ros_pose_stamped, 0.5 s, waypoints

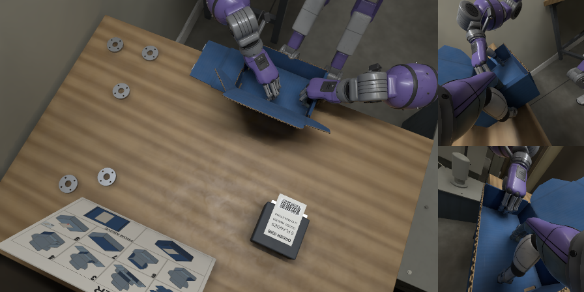R 457 -82 817, -3 4 -100, 43 90 2, 80, tips 14 -2 124, 21 92 126, 4 94 125, -13 94 122. L 436 75 819, 1 0 -100, -8 100 0, 7, tips 15 -36 124, 18 -58 125, 4 -58 125, -13 -58 121. Base. Camera 963 47 1792, -25 -15 -96, -49 87 -1
right_pose: {position: {x: 0.4571, y: -0.0819, z: 0.8167}, orientation: {x: -0.222, y: -0.975, z: -0.014, w: 0.020}}
right_gripper: {position: 0.0799}
right_thumb: {thumb_x: 0.0145, thumb_y: -0.0020, thumb_z: 0.1244}
right_index: {index_x: 0.0212, index_y: 0.0915, index_z: 0.1259}
right_middle: {middle_x: 0.0038, middle_y: 0.0943, middle_z: 0.1247}
right_ring: {ring_x: -0.0127, ring_y: 0.0944, ring_z: 0.1216}
left_pose: {position: {x: 0.4364, y: 0.0750, z: 0.8193}, orientation: {x: -0.038, y: 0.999, z: -0.001, w: 0.003}}
left_gripper: {position: 0.0067}
left_thumb: {thumb_x: 0.0146, thumb_y: -0.0360, thumb_z: 0.1238}
left_index: {index_x: 0.0180, index_y: -0.0576, index_z: 0.1251}
left_middle: {middle_x: 0.0036, middle_y: -0.0579, middle_z: 0.1245}
left_ring: {ring_x: -0.0126, ring_y: -0.0579, ring_z: 0.1212}
base: {forward: 0.0000, left: 0.0000, turn_left: 0.000}

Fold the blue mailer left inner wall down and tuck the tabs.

right_pose: {position: {x: 0.4559, y: -0.0824, z: 0.8059}, orientation: {x: -0.221, y: -0.975, z: -0.021, w: 0.023}}
right_gripper: {position: 0.0649}
right_thumb: {thumb_x: 0.0156, thumb_y: 0.0037, thumb_z: 0.1253}
right_index: {index_x: 0.0212, index_y: 0.0913, index_z: 0.1260}
right_middle: {middle_x: 0.0040, middle_y: 0.0930, middle_z: 0.1258}
right_ring: {ring_x: -0.0127, ring_y: 0.0946, ring_z: 0.1216}
left_pose: {position: {x: 0.4375, y: 0.0756, z: 0.8174}, orientation: {x: -0.039, y: 0.999, z: 0.000, w: 0.000}}
left_gripper: {position: 0.0342}
left_thumb: {thumb_x: 0.0145, thumb_y: -0.0217, thumb_z: 0.1238}
left_index: {index_x: 0.0188, index_y: -0.0738, index_z: 0.1248}
left_middle: {middle_x: 0.0034, middle_y: -0.0728, middle_z: 0.1247}
left_ring: {ring_x: -0.0126, ring_y: -0.0707, ring_z: 0.1212}
